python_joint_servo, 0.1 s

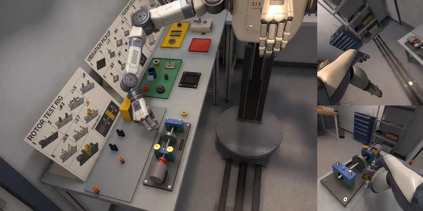R joints 54 73 -75 80 141 -35 -43, 569 -397 73, 5 48 -88, 94 28 21, 16, tips 15 30 124, 23 60 125, 6 62 125, -10 43 56, -22 42 51. L joints 108 11 -59 91 69 -116 70, 507 -7 487, 0 0 -100, -100 0 0, 96, tips 15 12 123, 21 -106 124, 4 -106 125, -13 -107 122, -28 -104 102. Torso joints 743. Base. Camera 1190 -36 948, -61 -32 -73, -30 94 -16
right.servo_j([0.947, 1.279, -1.306, 1.391, 2.465, -0.604, -0.754])
right.gripper.move(0.016)
right.move_thumb(0.015, 0.030, 0.124)
right.move_index(0.023, 0.060, 0.125)
right.move_middle(0.006, 0.062, 0.125)
right.move_ring(-0.010, 0.043, 0.056)
right.move_little(-0.022, 0.042, 0.051)
left.servo_j([1.879, 0.199, -1.035, 1.589, 1.212, -2.017, 1.217])
left.gripper.move(0.096)
left.move_thumb(0.015, 0.012, 0.123)
left.move_index(0.021, -0.106, 0.124)
left.move_middle(0.004, -0.106, 0.125)
left.move_ring(-0.013, -0.107, 0.122)
left.move_little(-0.028, -0.104, 0.102)
torso.move(0.743)
base.move(0.000, 0.000, 0.000)

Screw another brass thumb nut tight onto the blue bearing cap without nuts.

right.servo_j([0.976, 1.205, -1.230, 1.258, 2.458, -0.913, -1.001])
right.gripper.move(0.001)
right.move_thumb(0.016, 0.046, 0.119)
right.move_index(0.022, 0.052, 0.122)
right.move_middle(0.006, 0.053, 0.121)
right.move_ring(-0.010, 0.044, 0.056)
right.move_little(-0.021, 0.041, 0.052)
left.servo_j([1.878, 0.198, -1.036, 1.587, 1.211, -2.015, 1.215])
